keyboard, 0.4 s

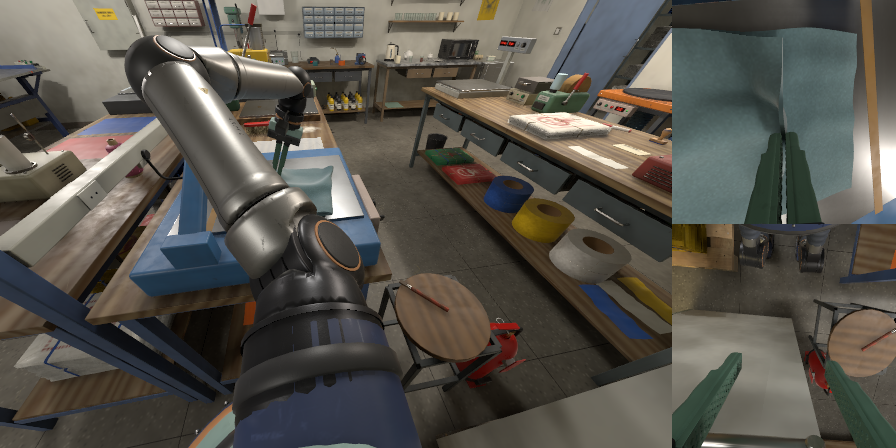R 297 187 -5, 0 100 0, -17 0 99, 80. L -169 319 573, -35 94 -6, -93 -35 -5, 3. Camera 1352, 0 67 74, 100 0 0

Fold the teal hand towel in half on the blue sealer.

L> a72 r5 s15 j3 x3
